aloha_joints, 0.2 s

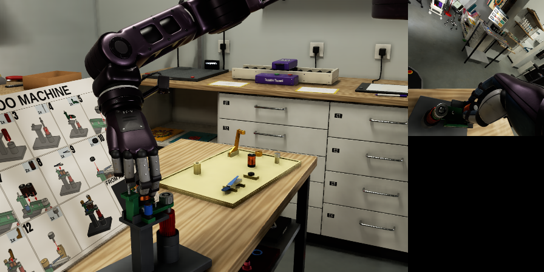R joints 65 10 -88 58 105 -62 -71, 480 68 152, -3 -5 -100, -32 95 -3, 13, tips 16 20 105, 20 46 104, 4 45 96, -9 36 48, -18 35 43. Torso joints 888. Base. Camera 435 683 402, -6 -96 -27, -100 7 0
[1.132, 0.173, -1.539, 1.008, 1.839, -1.078, -1.241, 0.17, 0.016, 0.020, 0.105, 0.020, 0.046, 0.104, 0.004, 0.045, 0.096, -0.009, 0.036, 0.048, -0.018, 0.035, 0.043, 0.888, 0.000, 0.000, 0.000]

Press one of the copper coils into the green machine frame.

[1.106, 0.150, -1.542, 0.931, 1.842, -1.092, -1.286, 0.00, 0.013, 0.032, 0.102, 0.019, 0.047, 0.104, 0.005, 0.049, 0.104, -0.009, 0.036, 0.048, -0.018, 0.035, 0.043, 0.888, 0.000, 0.000, 0.000]
